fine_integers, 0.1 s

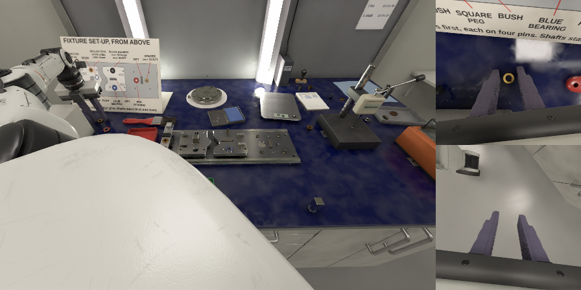R 349 -236 179, 0 0 -100, 100 2 0, 35. L 105 865 15, 7 12 -99, 87 -49 0, 32. Base. Head 52 46. Camera 120 63 485, 43 55 -72, 78 -62 0
34876,-23607,17944,-21953,-22465,-41,3451,10499,86450,1474,-26439,-15533,-1914,3159,0,0,0,9023,7995

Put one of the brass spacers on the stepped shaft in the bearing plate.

34878,-23610,17944,-21954,-22463,-42,3451,10432,86371,1473,-26440,-15530,-1916,2659,0,1,1,9004,7995
